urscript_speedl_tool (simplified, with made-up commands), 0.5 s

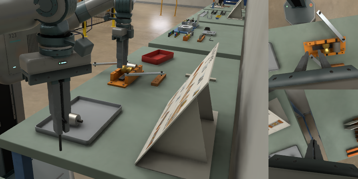R -143 312 508, 0 100 0, -77 0 -64, 4. L -36 375 1169, 1 100 -1, 36 1 93, 42. Base. Camera 467, 2 39 92, 100 -5 0

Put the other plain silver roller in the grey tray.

right: speedl(in_tool([-0.001, -0.001, -0.001, 0.00, 0.00, 0.00]), a=5)
right: rq_move(255)
left: speedl(in_tool([0.001, 0.200, 0.017, 0.00, 0.01, 0.02]), a=5)
left: rq_move(172)
set_base([0.000, 0.000, 0.000])
